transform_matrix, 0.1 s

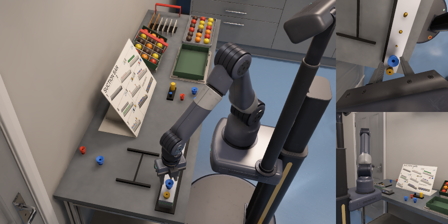R 316 327 114, 1 0 -100, -85 -53 -1, 45. Base. Camera 204 1053 1213, 13 -70 -71, -97 -22 5
matrix: 0.534 -0.845 0.012 0.316 -0.845 -0.534 -0.001 0.327 0.007 -0.010 -1.000 0.114; gripper: 0.045
base: 0.000 0.000 0.000

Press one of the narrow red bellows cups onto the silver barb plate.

matrix: 0.606 -0.795 0.038 0.349 -0.795 -0.606 0.002 0.318 0.021 -0.032 -0.999 0.131
